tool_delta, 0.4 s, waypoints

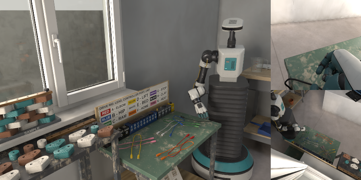R 527 756 1566, 39 92 -1, -1 0 -100, 11, tips 17 29 106, 17 66 108, 6 43 74, -10 40 66, -22 39 60. Base. Camera 783, -1 30 95, 100 4 0

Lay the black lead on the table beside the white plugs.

R487500530500500500501t500500500i500500500m500500501r500501500l500500500
